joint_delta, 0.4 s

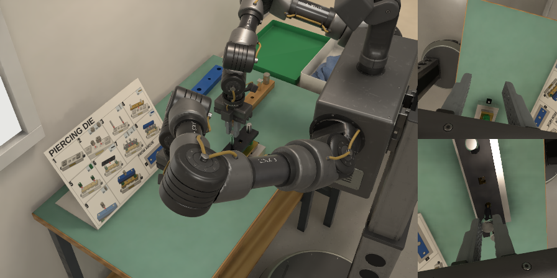R joints 106 -3 -107 109 -69 10 119, 410 10 1045, 0 0 -100, -99 13 0, 17. L joints 136 56 -124 132 -78 22 63, 389 370 1156, 0 0 -100, 99 -13 0, 45. Torso joints 828. Base. Camera -41 1043 2119, 33 -63 -70, -89 -45 -2

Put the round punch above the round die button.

R492498496502502491502491 B500500500
